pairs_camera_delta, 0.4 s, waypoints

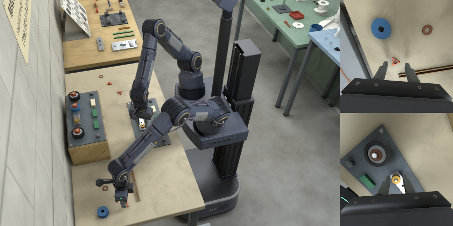R -145 63 1705, 0 70 71, -97 -17 17, 34. L -195 374 1401, 0 70 72, 1 -72 70, 48. Camera 1304, 0 -70 -71

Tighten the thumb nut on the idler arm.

R: position x=+0 y=+0 z=+0 rotation rx=+0.0 ry=-35.4 rz=-35.9 | L: position x=+0 y=+0 z=+0
